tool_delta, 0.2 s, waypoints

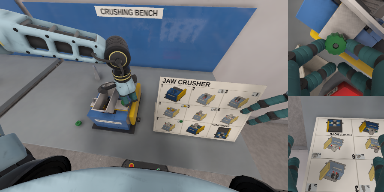R 387 271 124, 0 100 0, -100 0 9, 112, tips 19 -66 131, 19 66 131, -19 66 131, -19 -66 131. L -73 357 251, 0 100 0, -50 0 86, 23, tips 18 19 131, 19 -20 131, -19 -7 127, -19 10 128. Camera 542, 0 79 61, 100 0 0

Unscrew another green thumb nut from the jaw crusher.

R500500500t500500500i500500500m500500500r500500500 L500494500500500535502t500502500i500498500m500499499r500501499
